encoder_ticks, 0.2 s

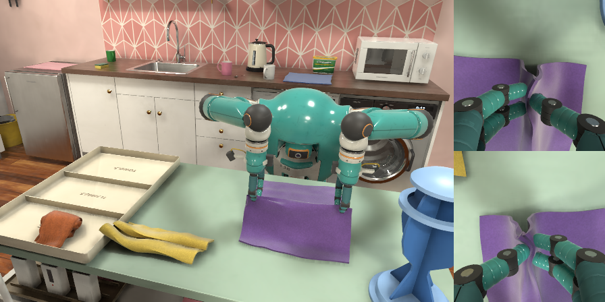R joints 139 45 -84 60 -73 99 45, 628 -90 905, -2 0 -100, -100 -2 2, 1, tips 0 -8 143, 12 11 146, -12 9 145. L joints 137 55 -83 69 -74 99 47, 618 151 903, -2 0 -100, 100 2 -2, 1, tips 0 8 142, 12 -10 145, -12 -10 144. Torso joints 279. Base. Camera 1436 46 1408, -88 -24 -41, -27 96 1
3624,2555,1098,2729,1216,3179,2560,1,0,-8,143,12,11,146,-12,9,145,3605,2672,1105,2838,1210,3177,2579,1,0,8,142,12,-10,145,-12,-10,144,279,0,0,2048

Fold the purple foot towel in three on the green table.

3641,2596,1110,2817,1233,3190,2615,0,0,11,133,12,-8,138,-12,-7,138,3633,2709,1098,2913,1241,3183,2623,0,0,-10,132,12,5,138,-12,6,137,278,0,0,2048
